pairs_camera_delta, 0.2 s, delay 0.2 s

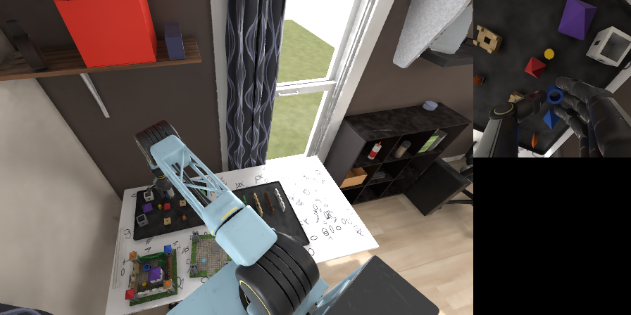R -413 224 1310, 0 69 72, -68 -53 51, 27, tips 0 -21 175, 30 15 176, 0 29 179, -30 16 176. Base. Camera 1161, 0 -69 -72

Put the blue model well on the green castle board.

position x=+30 y=+5 z=-63 rotation rx=+0.2 ry=+1.1 rz=+1.4 grip=-15 thumb thumb_x=+0 thumb_y=+6 thumb_z=-2 index index_x=+0 index_y=+0 index_z=+0 middle middle_x=+0 middle_y=-10 middle_z=-2 ring ring_x=+0 ring_y=-1 ring_z=+0 | base forward=+0 left=+0 turn_left=+0.0
